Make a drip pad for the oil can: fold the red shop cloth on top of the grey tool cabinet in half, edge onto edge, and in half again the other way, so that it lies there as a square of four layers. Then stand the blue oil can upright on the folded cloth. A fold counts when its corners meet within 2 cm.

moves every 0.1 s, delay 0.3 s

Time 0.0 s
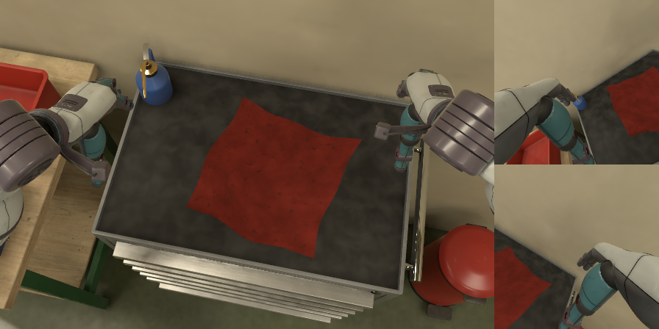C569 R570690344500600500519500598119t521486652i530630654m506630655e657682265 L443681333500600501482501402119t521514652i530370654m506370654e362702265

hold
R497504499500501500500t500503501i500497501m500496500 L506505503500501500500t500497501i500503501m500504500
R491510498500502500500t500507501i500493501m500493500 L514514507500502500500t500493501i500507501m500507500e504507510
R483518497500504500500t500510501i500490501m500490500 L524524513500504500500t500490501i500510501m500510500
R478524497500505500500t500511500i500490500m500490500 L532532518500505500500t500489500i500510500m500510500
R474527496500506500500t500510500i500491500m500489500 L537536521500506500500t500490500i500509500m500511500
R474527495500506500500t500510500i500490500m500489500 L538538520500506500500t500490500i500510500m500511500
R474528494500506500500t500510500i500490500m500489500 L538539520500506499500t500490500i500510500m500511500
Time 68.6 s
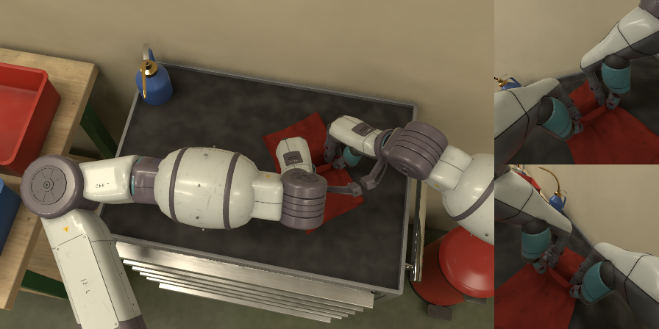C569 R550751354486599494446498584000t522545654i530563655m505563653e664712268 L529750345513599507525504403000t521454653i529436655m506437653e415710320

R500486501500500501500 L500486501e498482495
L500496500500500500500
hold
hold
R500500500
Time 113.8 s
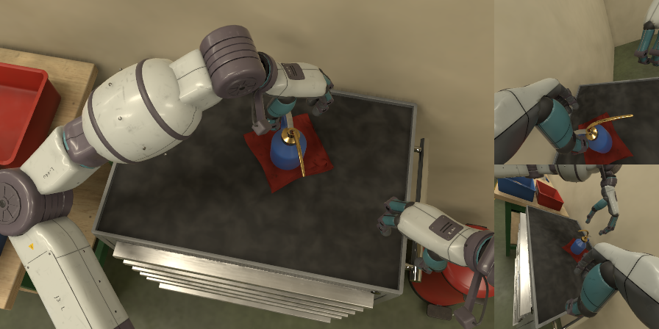C569 R572714296500600500439500579060t521517653i530598654m506598654e684701227 L523702357500600500410500456068t521486653i530398655m505398654e404699312

L458486496e475500482
L467489497
L477493497
L489497499
hold
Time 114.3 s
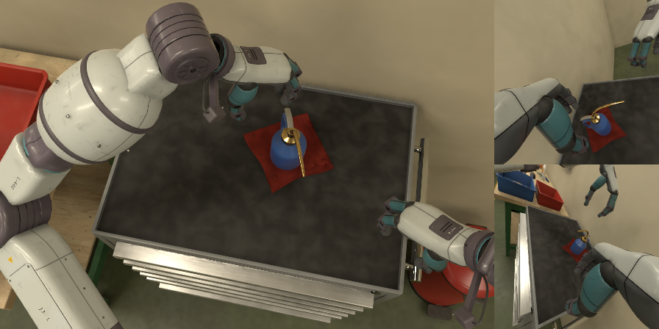C569 R572714296500600500439500579060t521517653i530598654m506598654e684701226 L505690355501600500410501455068t521486653i530398655m505398654e395697305

hold
L500500500
hold
hold
hold
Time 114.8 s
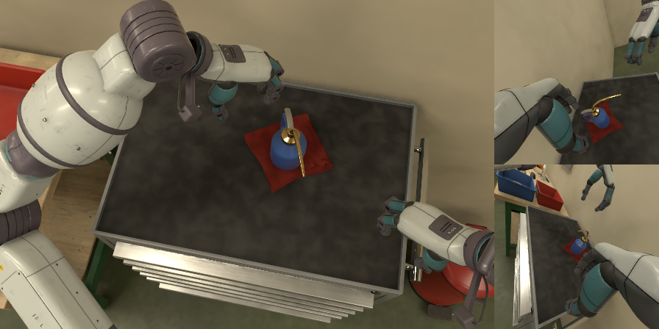C569 R572714296500600500439500579060t521517653i530598654m506598654e684701227 L499688354500600500410500455068t521486653i530397655m505398654e392697302

hold
hold
hold
hold
hold
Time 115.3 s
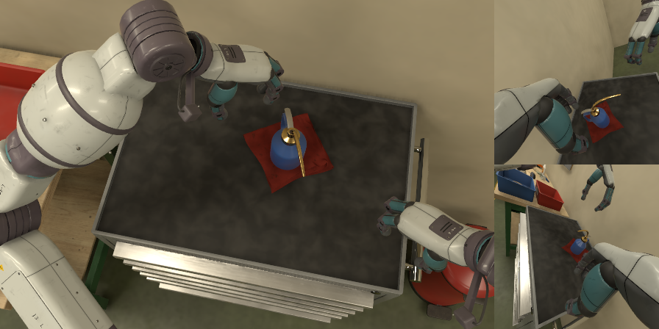C569 R572714296500600500439500579060t521517653i530598654m506598654e684701226 L499688354500600500410500455068t521486653i530397655m505398654e392697302

hold
hold
hold
hold
hold
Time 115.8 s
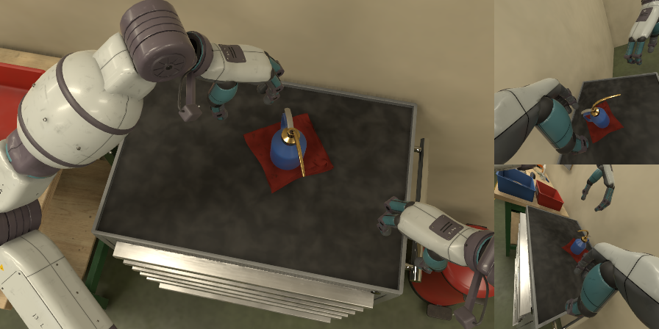C569 R572714296500600500439500579060t521517653i530598654m506598654e684701226 L499688354500600500410500455068t521486653i530397655m505398654e392697302

done
